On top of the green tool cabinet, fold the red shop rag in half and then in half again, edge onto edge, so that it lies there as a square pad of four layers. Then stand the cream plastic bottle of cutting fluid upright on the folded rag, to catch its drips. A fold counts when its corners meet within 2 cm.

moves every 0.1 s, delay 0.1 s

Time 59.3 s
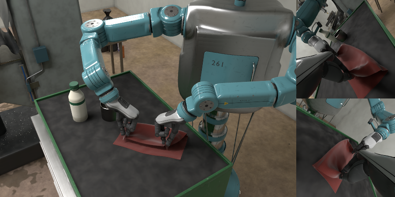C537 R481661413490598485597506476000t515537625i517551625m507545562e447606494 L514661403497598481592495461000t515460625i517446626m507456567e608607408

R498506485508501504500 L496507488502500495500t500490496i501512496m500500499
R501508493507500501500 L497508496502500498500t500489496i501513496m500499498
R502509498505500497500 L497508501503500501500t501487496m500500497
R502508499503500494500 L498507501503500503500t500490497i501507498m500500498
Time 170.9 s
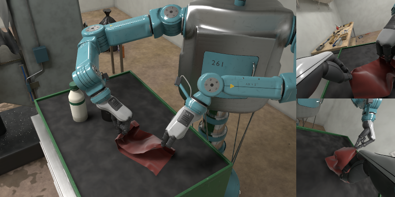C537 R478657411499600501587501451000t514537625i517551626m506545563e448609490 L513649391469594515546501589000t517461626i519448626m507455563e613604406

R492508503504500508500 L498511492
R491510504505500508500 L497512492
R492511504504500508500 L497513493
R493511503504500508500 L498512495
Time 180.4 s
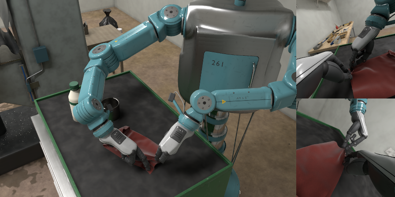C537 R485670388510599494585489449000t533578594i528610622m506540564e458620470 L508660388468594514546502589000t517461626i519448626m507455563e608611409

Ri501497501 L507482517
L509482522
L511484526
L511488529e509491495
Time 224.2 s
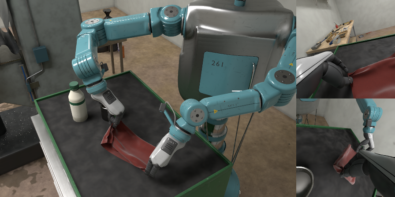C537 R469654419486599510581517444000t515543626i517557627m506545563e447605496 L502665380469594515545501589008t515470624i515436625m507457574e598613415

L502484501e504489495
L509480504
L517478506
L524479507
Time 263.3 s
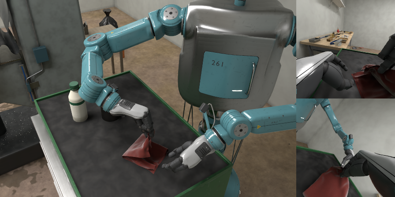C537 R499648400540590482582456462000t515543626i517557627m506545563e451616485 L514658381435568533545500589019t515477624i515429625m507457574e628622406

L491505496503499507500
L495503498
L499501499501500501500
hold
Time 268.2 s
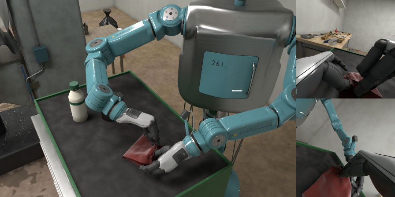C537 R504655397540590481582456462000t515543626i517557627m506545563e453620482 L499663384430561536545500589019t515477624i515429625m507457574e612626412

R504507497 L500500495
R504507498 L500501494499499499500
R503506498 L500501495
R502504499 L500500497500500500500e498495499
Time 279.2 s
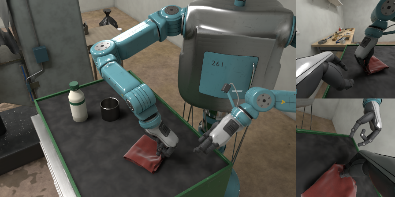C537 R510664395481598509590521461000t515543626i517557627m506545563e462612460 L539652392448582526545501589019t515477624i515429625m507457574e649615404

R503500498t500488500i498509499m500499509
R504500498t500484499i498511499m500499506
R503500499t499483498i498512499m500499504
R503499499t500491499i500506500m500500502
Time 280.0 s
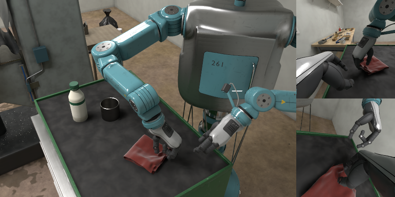C537 R512664394481598509590521461015t515526624i515568625m506544572e463612458 L539652392448582526545501589019t515477624i515429625m507457574e649615404

hold
Rm500500501
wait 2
R500493500t500504500i500495500
R499486500
R496481503500500501500t500504500i500495500
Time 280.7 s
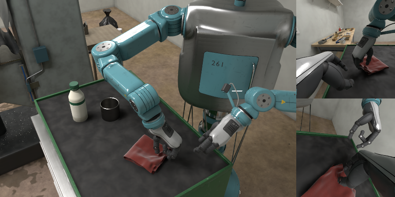C537 R512663393481598509590521461014t515527624i516567625m506544574e463612458 L539652392448582526545501589019t515477624i515429625m507457574e649615404

R492480508500501501500t500504500i500495500
R487487515500501501500i500495500e488489514
R483496520501501502500t500503500i500495500
R484501521t500504500i501494500
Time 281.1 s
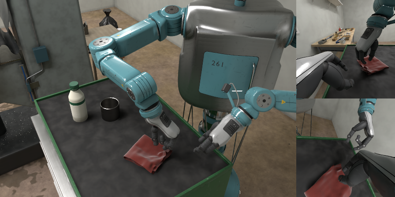C537 R509656397480598509589522460005t515532624i516561626m506544574e460608461 L539652392448582526545501589019t515477624i515429625m507457574e649615404

R487502518501501501500i501494500
R489501514t500504500i501494500
R492501510501500501500t500504500i501495499
R496501506t499504500i500496499
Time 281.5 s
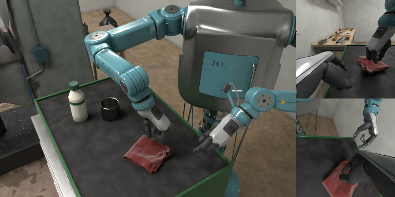C537 R503656405478597510588524459000t515536624i516554626m506544574e455607469 L539652392448582526545501589019t515477624i515429625m507457574e649615404

Rt500504500
Rt500504500
Ri500499500
Rt501504499i501495499m500500499
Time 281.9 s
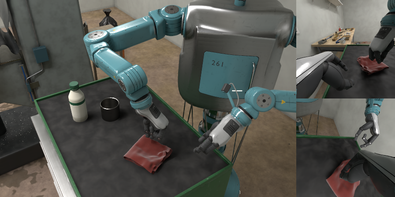C537 R502656406478597510588525459000t515539625i517552626m506544574e455607470 L539652392448582526545501589019t515477624i515429625m507457574e649615404

Rt501508497i502490497m500500497 Lt515493500i500492501m499498504
Rt501510496i502489496 Lt539475493i500467497m498489532
Rm500500497 Lt551455478i507441483m496446551
Rm500500497 Lt538441462i510440473m497402530
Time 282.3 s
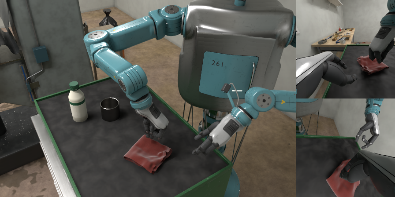C537 R502656406478597510588525459000t515540624i517550625m506544572e455607470 L539652392448582526545501589018t540465623i515411625m505454592e649615404

Rt500508497i501492497m500500497 Lt505438454i509460476m500400497
Rt501508497m500500497 Lt493460468i506482486
Rm500500497 Lt488480485i503496496m502487492
Rt501507497i502493497m500500497 Lt491496500i502504504m500508506
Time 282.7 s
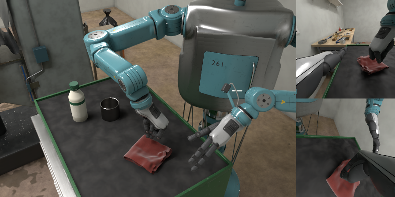C537 R502656406478597510588525459000t515540624i517550625m506544568e455607470 L539652392448582526545501589031t563400576i525359599m504350605e649615404

Rm500500497 Lt493506509i502512511m500550521
Rm500500497 Lt488514515i502523518m500594497
Ri501494497m500500497 Lt481520516i503521515m501595458
Rt501506497m500501498 Lt480516510i501520511m502562442
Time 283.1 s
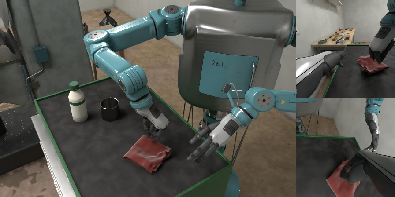C537 R502656406478597510588525459000t515540623i518550625m506544565e455607470 L539652392448582526545501589000t551407587i528375613m503423622e649615404

Ri501494498 Lt485510506m501519458
Rt500505497m500501499 Lt493505501m500502485
Lt498503501i500502501m500500493
Rt500502499i500498499 L499500501500500499500t500502501m500499495
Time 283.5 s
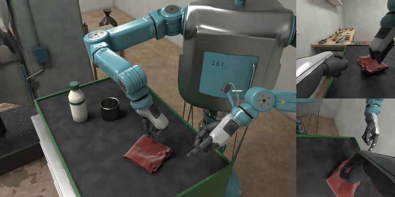C537 R502656406478597510588525459000t515540623i519550625m506545563e455607470 L539652392448582526545501589000t533420595i529390621m505461569e649615404

Rt499500500i499500500m500500502 L497502508498500498500t500502501m500499496
Rt499496501i498504501m500498512 L494505516496500497500t500501500
Ri499504501 L491510525493500495500
L488512532491499493500
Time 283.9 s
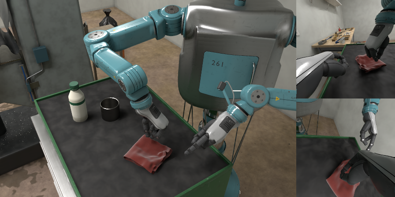C537 R502656406478597510588525459000t515538623i518552626m506543569e455607470 L538654397451584522545503589000t533422595i529390621m505460564e647616404

Ri500501500 L487513535490499493500e469506501
Rt500500501i499499500 L486512534490499493500
Ri499498500 L486515530491499493500
Rt501500500i500497499 L485519525493500494500
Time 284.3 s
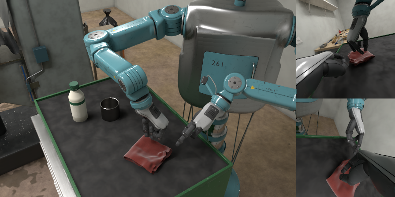C537 R502656406478597510588525459000t514536624i517554626m506543574e455607470 L532659411460591509545511589000t533422595i529390621m505460564e635619405

Rt501506498i501491497m500500498 L487519514496500497500
Rt501510497i502488496m500500497 L491517505
Rt501509497m500500497 L494513500
Rt501505498i501495498m500500497 L495510499
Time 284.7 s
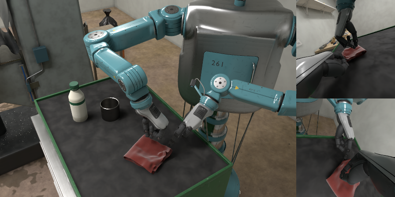C537 R502656406478597510588525459000t515538623i517549625m506543572e455607470 L528667415464593504545514588000t533422595i529390621m505460564e625624407

Rt500502499i500499499m500500497 L496508499
Rm500500497 L497507499e497500501
Ri500499500m500500497 L499506500
Rm500501498 L500505500
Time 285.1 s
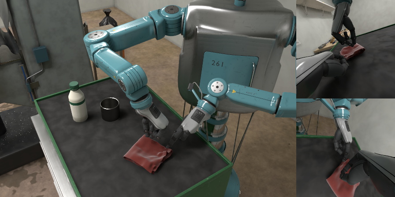C537 R502656406478597510588525459000t515538623i517550625m506543569e455607470 L526670415464593504545514588000t533422595i529390621m505460564e623625408

Rt501502500m500501499 L501505500
L500503500
Rm500500501 L500502500
hold
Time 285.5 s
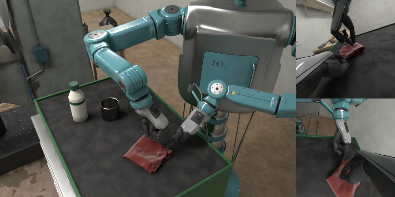C537 R502656406478597510588525459000t515538624i517550625m506544567e455607470 L526672415464593504545514588000t533422595i529390621m505460564e624626409

hold
Rt500503499
Li499501501
hold
Li499502501
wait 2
R500503500
R502508499
R503513499
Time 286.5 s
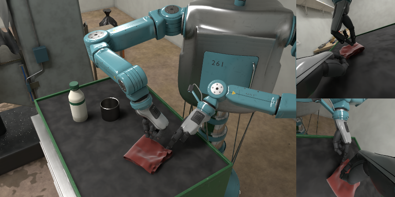C537 R502657406478597510588525459000t515538624i517550625m506544568e455607470 L526672415463593504545514588000t533422595i529389621m505460564e624626409

R504515499 Li499502500
R504513500499500500500 Li499503500
R503510500
R502508500i501497499
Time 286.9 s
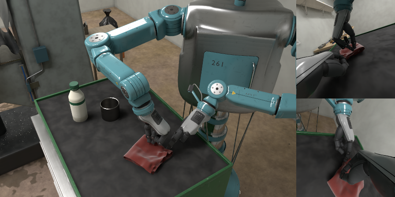C537 R503663406478597510588524459000t515538624i517550625m506544568e455609469 L526672415463593504545514588000t533422595i529390621m505460564e624626409

R500507500t501507498i501493497 Li499502501
R500506500t502510498i502489496m500500498
R500505500m500500497 Li499502502
R500504500i501490496
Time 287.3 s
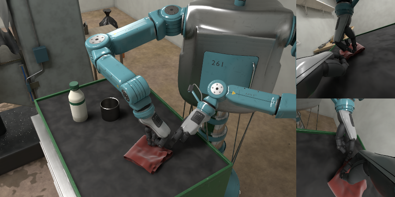C537 R504666406478597510588524459000t515539624i518549625m506544567e456611469 L526672415463593504545514588000t533422595i529390621m505460564e624626409

Rt502511497i501489496m500500497
R500501500m500501498
Rt502512496m500501498
Ri501489495
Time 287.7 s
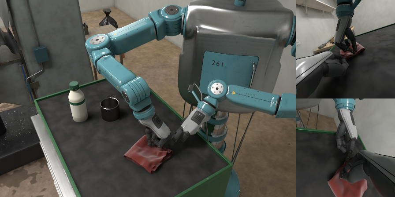C537 R504666406478597510588524459000t514539624i519547625m506545563e456611470 L526672415463593504545514588000t533422595i529390622m505460564e624626409

hold
hold
Ri498491496 Li499501500
hold
hold
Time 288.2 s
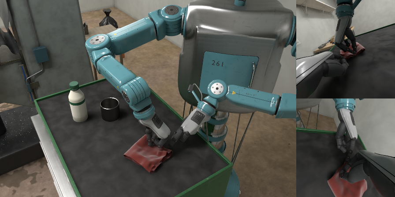C537 R504666406478597510588524459000t514540624i519548625m506545563e456611469 L526672415463593504545514588000t533422595i529390622m505460564e624626409

hold
R499501500
R497501501
R496501502
R495501503
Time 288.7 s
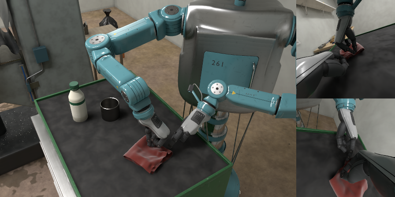C537 R503667406478597510588524459000t513540624i517549625m506545563e456611470 L526672415463593504545514588000t533422595i529390621m505460564e624626409

R495501504
R494501504
R495501503
hold
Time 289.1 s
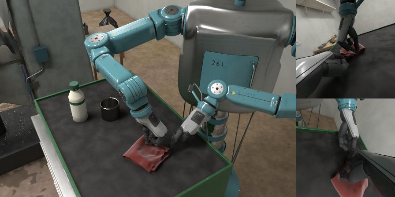C537 R501667408478597510588524459000t513540624i517549625m506545563e454611472 L526672415463593504545514588000t533422595i529390621m505460564e624626409

hold
hold
Li499502500
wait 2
L503494504500500499500i499502501
L504488510499499499500
L495484519497499498500i500500501
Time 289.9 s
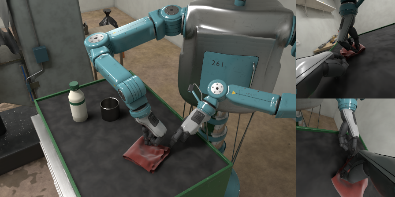C537 R501667408478597510588524459000t513540624i517549625m506545563e454611472 L527671416464593504545514588000t533422595i528391621m505460564e624626409

L484483525494499496500i501499500
L475486525493499496500e458501515
L470490521494499496500e460511522
L467496512496499498500i500499500e466514525
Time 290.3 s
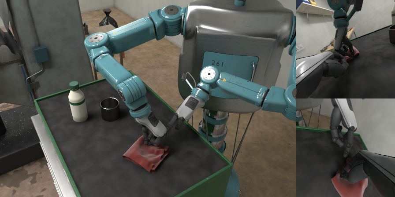C537 R501667408478597510588524459000t513540624i517549625m506545563e454611472 L521665425468595497544518588000t533422595i529391622m505460564e612625412

L466502504e472509521
L473508499e483509516
L484512496e492513513
L492511495e499511508
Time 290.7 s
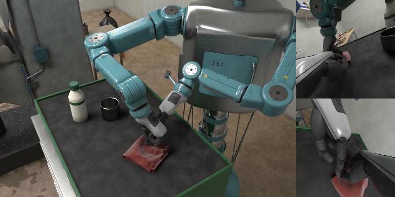C537 R501667408478597510588524459000t513540624i517549625m506545563e454611472 L508665428470595493544520587000t533422595i529390622m505460564e600630421

L496510497
L498509498500500500500
L498509499
L499507499
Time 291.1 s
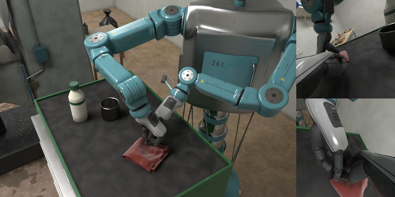C537 R501667408478597510588524459000t513540624i517549625m506545563e454611472 L506669426470595493544520587000t533422595i529390622m505460564e600633423

L500505500
L500504500
L500504500e502506504
Li500501500e502506504
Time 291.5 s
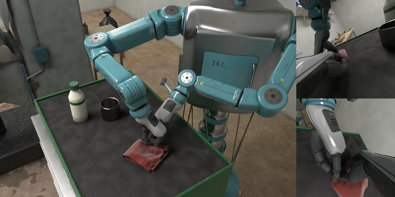C537 R501667408478597510588524459000t513540624i517549625m506545563e454611472 L506672426470595493544520587000t533422595i529390622m505460564e600634424

hold
Ri502488495 Li500502500
hold
Li499502500
hold
Li499502501
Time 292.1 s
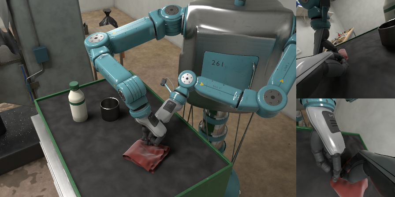C537 R501667408478597510588524459000t513540624i517548625m506545563e454611472 L506672426470595493544521587000t533422595i529389620m505460564e600635425

hold
R499500501 L500499500i499503501
R499497500 L503493501i499503501
R499493500 L507487502
R499488500 L515483503500501500500
R498486500 L523481504i500499500
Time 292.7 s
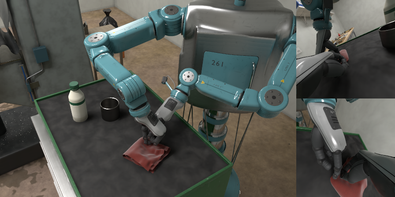C537 R500665408478597510588524459000t513540624i517549625m506545563e454610472 L507669426470595493544520587000t533422595i528392621m505460564e601635424

R495487500 L529482502501500501500i501498500
R492488499501500499500 L530485499502500501500e523499485
R489488499i502491497 L531489494504501502500e529499484
R489489499 L531492489505501502500e534501486
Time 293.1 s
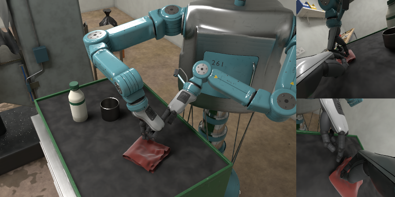C537 R498660408478597510588524459000t513540624i517549625m506545563e453608473 L518662427468595494544520587000t533422595i529390621m505460564e609635419

R490491499 L528494488505501502500e533501489
R492492500 L524496490505501502500e529501492
R493494500t501503499i499498499m500500499 L518497492504500502500e524501494
R495495500m500500501 L513498494503500501500
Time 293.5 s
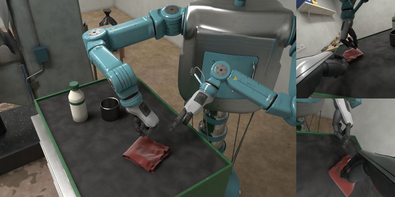C537 R494656408479597510588524459000t514540624i518549625m506545563e453607474 L530659423465594502545515588000t533422595i529390622m505460564e623635414

R497497500i500498499m500499503 L507499497
Rm500499504
Rt502503499 L500500500
Rm500500502
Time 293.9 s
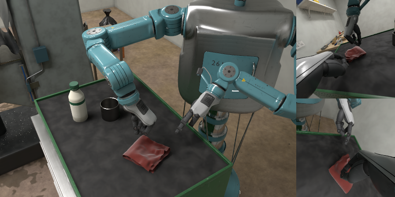C537 R493654408478597510588524459000t513540624i518551625m506544565e452606475 L534658422464593504545514588000t533422595i529390622m505460564e628635413

hold
Rm500500501
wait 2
R494502492499500497500t501502499
R486504484497500494500i500498499
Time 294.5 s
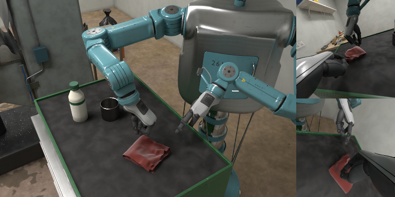C537 R492654407479597510588523459000t514540624i518551625m506544568e452606475 L534658422464593504545514588000t533422595i529390622m505460564e628635413

R479507476495500491500 L500500500
R476510472494500490500e505507491
R483514477496500493500e506506490
R492516486498500497500
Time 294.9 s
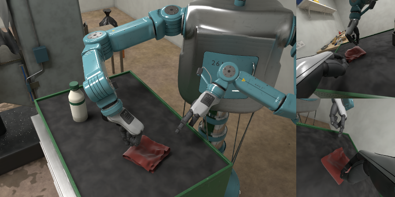C537 R484658397492600504590509458000t514540623i518551625m506544568e454609473 L534658422464593504545514588000t533422595i529390622m505460564e628635413

R499514494
R502510498
R503508500t501504499i501493498m500500501
R503507500500500500500t502509498i502489496m500500499
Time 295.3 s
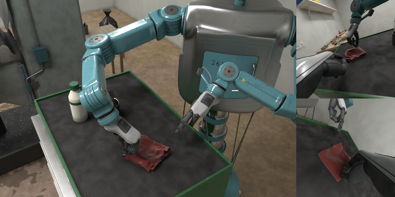C537 R484663394493600503591507458000t514540623i518551625m506544568e455611470 L534658422464593504545513588000t533422595i529390622m505460564e628635413

R502507500t502510497i502487495m500500498
R502506499m500500497
R501505500t502510497m500500497
R500504500
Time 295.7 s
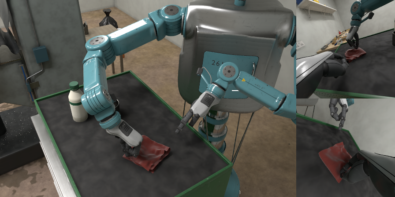C537 R485666394493600503591507458000t514540624i521548625m506544566e456612470 L534658422464593504545513588000t533422595i529390622m505460564e628635413

R500503500t502511497i498489495m500501498
R500503500
hold
hold
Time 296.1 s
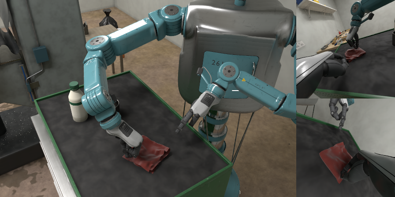C537 R485666394493600503591507458000t512540624i517548624m506545563e456612470 L534658422464593504545514588000t533422595i529390622m505460564e628635413

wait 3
L495502494
Rm500500499 L489504489
L483507483500500501500
L481509481
